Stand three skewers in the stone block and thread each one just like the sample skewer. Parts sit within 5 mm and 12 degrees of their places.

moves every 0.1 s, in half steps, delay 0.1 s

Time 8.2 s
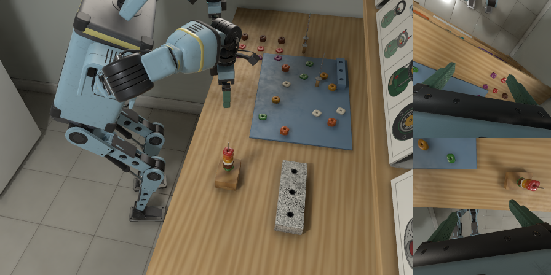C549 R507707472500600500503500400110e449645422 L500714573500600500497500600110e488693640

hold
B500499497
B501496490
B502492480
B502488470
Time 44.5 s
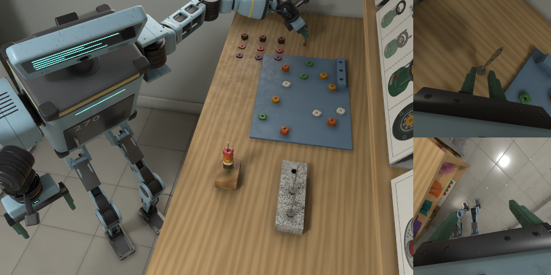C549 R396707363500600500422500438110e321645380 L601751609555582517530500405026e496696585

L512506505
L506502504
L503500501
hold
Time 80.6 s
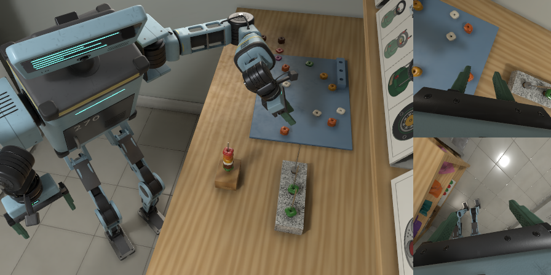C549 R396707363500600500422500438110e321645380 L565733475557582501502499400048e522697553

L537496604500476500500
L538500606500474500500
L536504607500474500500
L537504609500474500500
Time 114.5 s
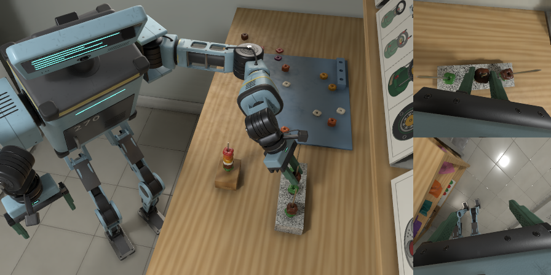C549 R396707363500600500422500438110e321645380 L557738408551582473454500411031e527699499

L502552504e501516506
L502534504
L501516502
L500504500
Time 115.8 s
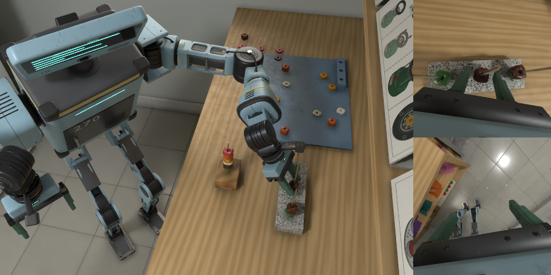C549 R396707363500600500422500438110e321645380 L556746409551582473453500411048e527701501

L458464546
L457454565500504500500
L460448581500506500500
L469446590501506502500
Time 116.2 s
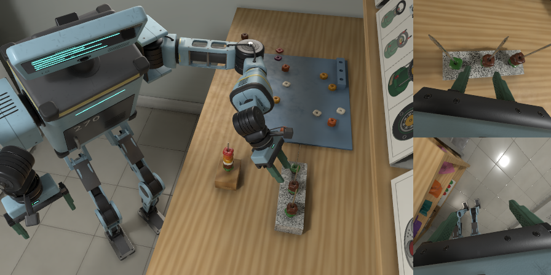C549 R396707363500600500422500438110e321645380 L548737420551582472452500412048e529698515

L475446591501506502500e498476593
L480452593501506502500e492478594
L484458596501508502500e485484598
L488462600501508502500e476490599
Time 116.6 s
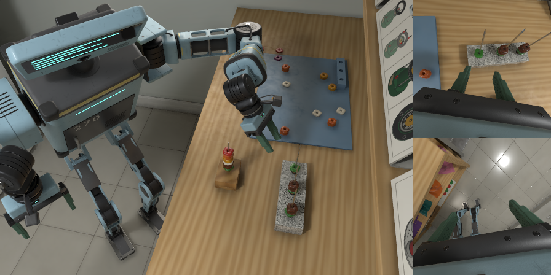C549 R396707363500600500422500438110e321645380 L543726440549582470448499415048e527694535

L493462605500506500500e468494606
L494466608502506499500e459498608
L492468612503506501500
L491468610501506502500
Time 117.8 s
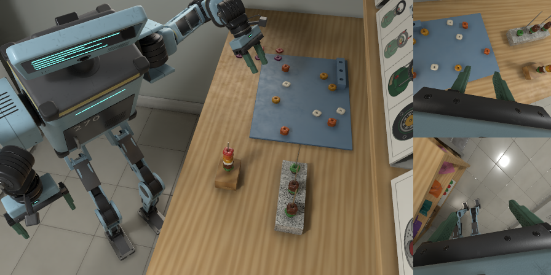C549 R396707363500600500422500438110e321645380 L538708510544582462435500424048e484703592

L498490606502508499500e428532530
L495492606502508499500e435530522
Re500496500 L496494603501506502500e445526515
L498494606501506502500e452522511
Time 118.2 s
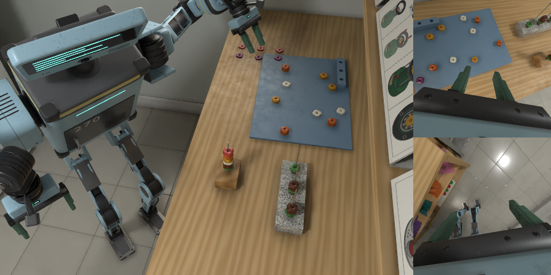C549 R396707363500600500422500438110e321645380 L537706534542582460431500428048e469710597

L498498611500506500500e453518508
L497500614500506500500e462516506
L497500609502506499500e475506504
L498502606502506499500e481504503
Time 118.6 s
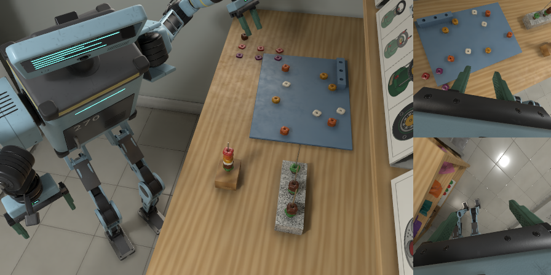C549 R396707363500600500422500438110e321645380 L537705555540582458428499431048e462713599

L500506606500506500500e487500502
L501512603501506502500
L498514602503506501500
L496520603502506499500e486476507
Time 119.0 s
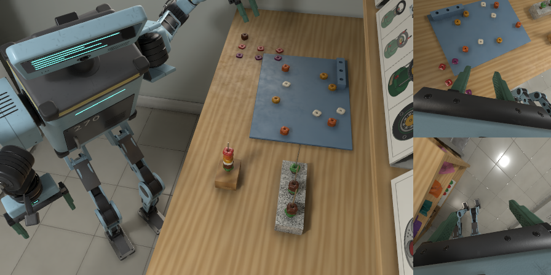C549 R396707363500600500422500438110e321645380 L537707581537582456424499435048e458712600

L495528606502506499500e486472507
L497536605502506499500
L497546600503506501500
L498560593503506501500
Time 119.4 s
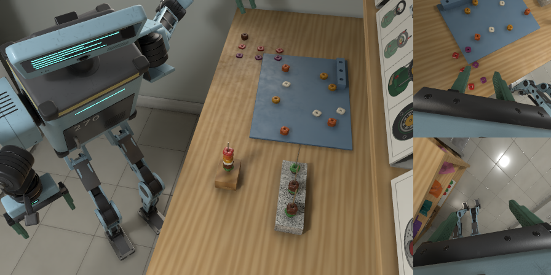C549 R396707363500600500422500438110e321644380 L535714604535581454421499439048e457708601

L498572584502506499500
L500584570502506499500
L501596555503506501500
L504598538503506501500
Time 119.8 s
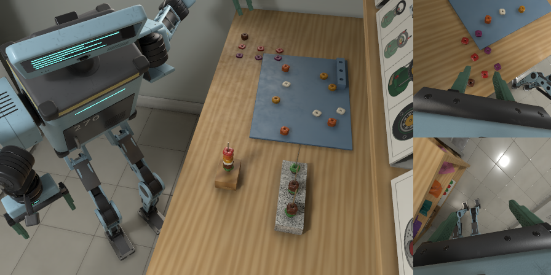C549 R396707363500600500422500438110e321645380 L535730621533581452418500443048e461708600

L504590521503504501500e521532492
L503576510503504501500
L500554504
L499534503500500500500
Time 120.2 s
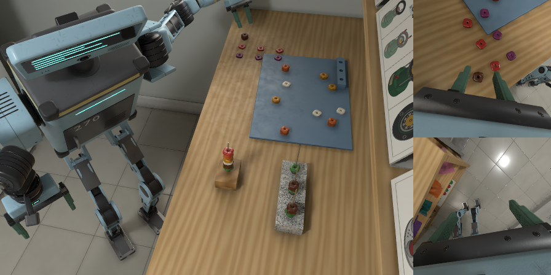C549 R396707363500600500422500438110e321645380 L535747625531582451416500446048e465713598

L500514500
hold
hold
hold
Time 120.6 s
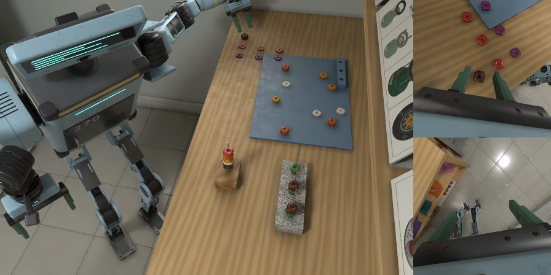C549 R396707363500600500422500438110e321645380 L535751625531582451416500446048e465715598

L499522503
L499542503
L501544502
L501534502
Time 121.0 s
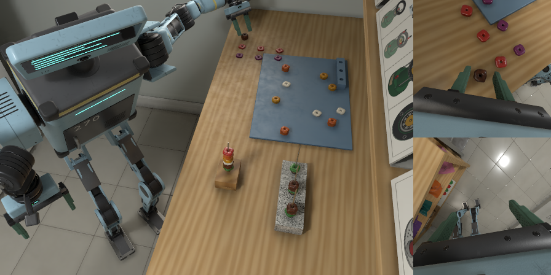C549 R396707363500600500422500438110e321645380 L535758626531582451416500446048e465717597

L498520501
L498510501
hold
hold
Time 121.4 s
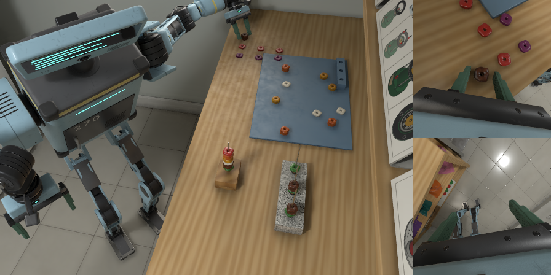C549 R396707363500600500422500438110e321645380 L535761626531582451416500446048e466718597

L500498500500500500474
hold
L500500500
hold
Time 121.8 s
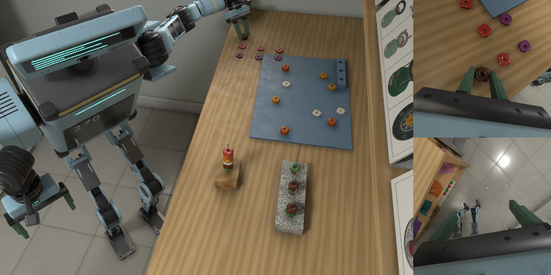C549 R396707363500600500422500438110e321645380 L535761626531582451416500446031e466718597

L500498500
L501484497
L504466494
L511450481500498500500
L520438465500496500500e483498502
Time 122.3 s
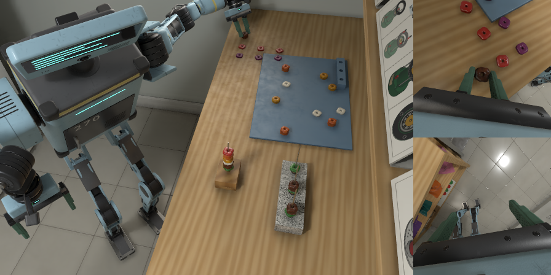C549 R396707363500600500422500438110e321645380 L535756625531582452416500446031e464717597

L530436444500494500500e485506501
L536440426500492500500e488514499
L539444413500492500500
L536450408497492499500
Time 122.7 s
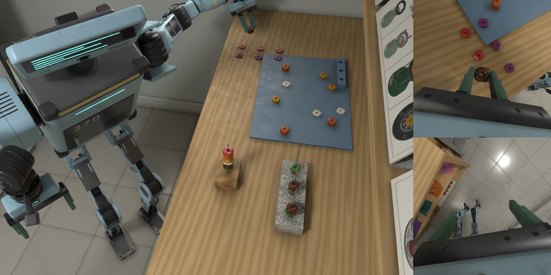C549 R396707363500600500422500438110e321645380 L542742611533582454419500442031e461719598

L534460404497492499500
L533466402497494499500e509510495
L531468401500494500500e515508495
L529470402500492500500e520506495
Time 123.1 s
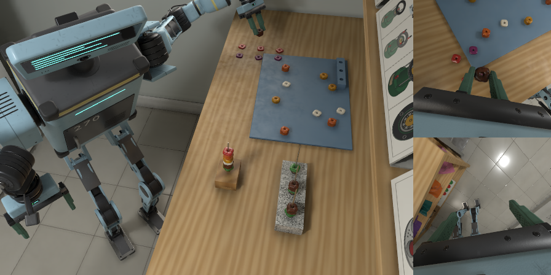C549 R396707363500600500422500438110e321645380 L550734590536582456422500437031e462720597

L528474401497492499500e522500495
L526478401497492499500e524498494
L523480403500492500500e530494494
L522480401500494500500e530494494
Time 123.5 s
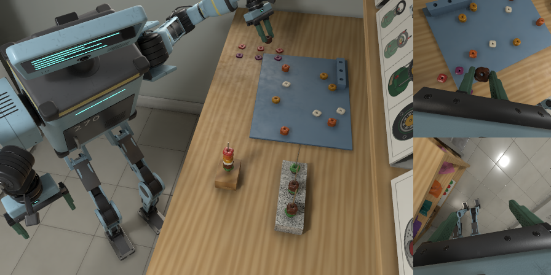C549 R396707363500600500422500438110e321645380 L555728568539582458426500432031e468720596

L520480398500494500500e538488492
L518478394500492500500e542486490
L516480395500492500500e546482488
L515484398497492499500e548480484
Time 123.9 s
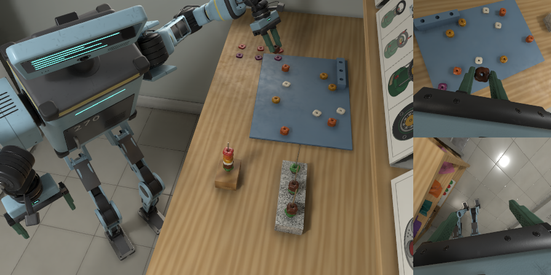C549 R396707363500600500422500438110e321645380 L560724545541582461430500428031e477716593

L515484398497492499500e552472483
L515482401500494500500e558470477
L509484399500494500500e562470471
L507484395500492500500e565464465
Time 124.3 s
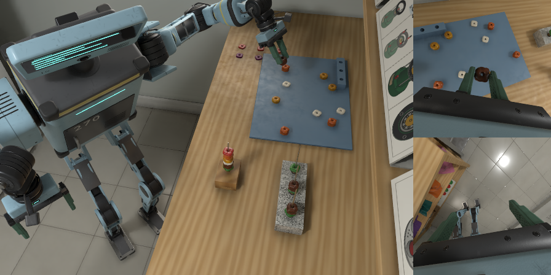C549 R396707363500600500422500438110e321645380 L563720523543582463434500425031e490710588

L508486393500492500500e567460459
L508486393499492498500e566460453
L506488394499492498500e566462444
L502490394500492500500
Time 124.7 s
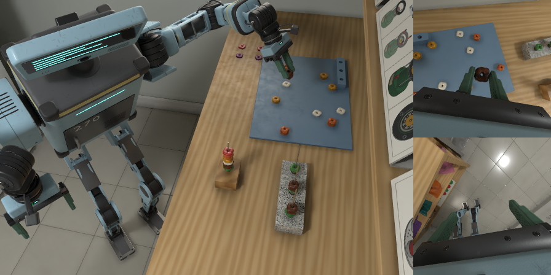C549 R396707363500600500422500438110e321645380 L564717499546582465439500420031e504701578

L500490390500492500500
L498492386500494500500
L498490389500494500500
L495490393499492498500
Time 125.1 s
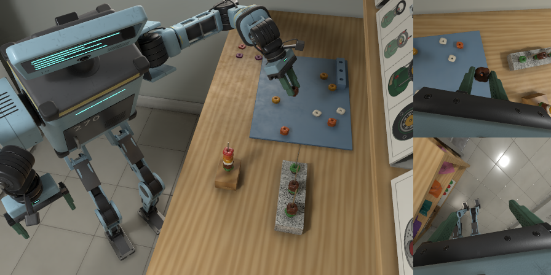C549 R396707363500600500422500438110e321645380 L564715475547582468444500417031e518692560

L495492393499492498500
L495494393500492500500e535460401
L492496392498492501500
L491496395497492499500
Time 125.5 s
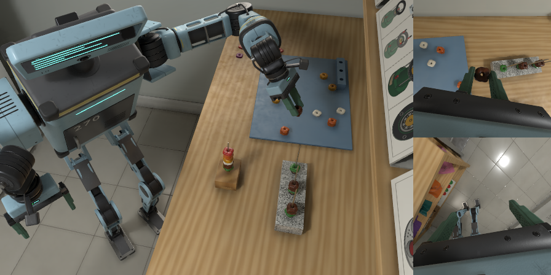C549 R396707363500600500422500438110e321645380 L563714451549582471449500414031e526684539

L492504405500494500500
L496504421500496500500
L502506443499498498500
L506504463499498498500
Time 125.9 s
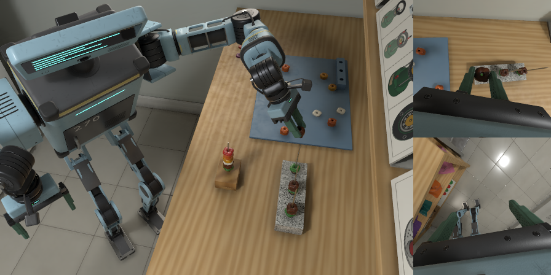C549 R396707363500600500422500438110e321645380 L561714433550582473453500412031e527682524

L504504482
hold
hold
hold
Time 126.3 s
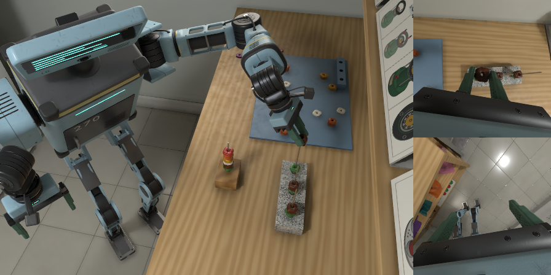C549 R396707363500600500422500438110e321645380 L562715428551582473454500411031e528682519

L498502501
L497508499
L499516498
L500522500
L499532503
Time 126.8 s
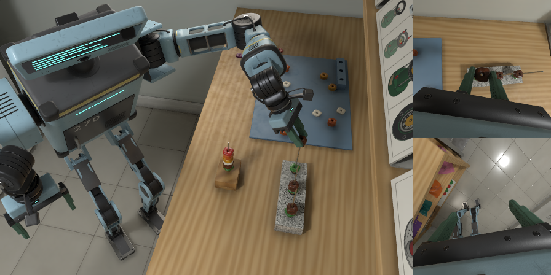C549 R396707363500600500422500438110e321645380 L562717428551582473454500411031e528683519

L500544504
L497556504
L496566502e503518505
L497574499e502518504
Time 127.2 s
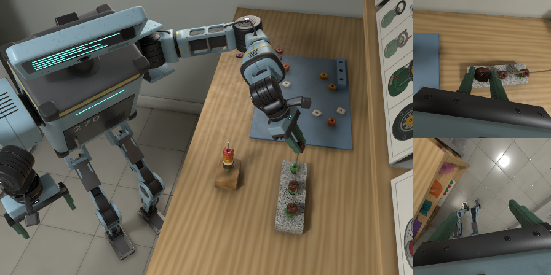C549 R396707363500600500422500438110e321645380 L561728429551582473454500411031e528687521

L499572498
L500566500
L499550498
L500532500
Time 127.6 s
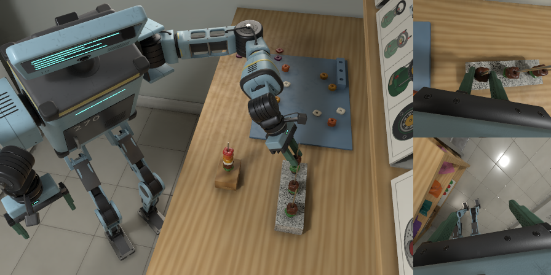C549 R396707363500600500422500438110e321645380 L561743429551582474454500411031e529692520

L502514499
L502504499
hold
hold
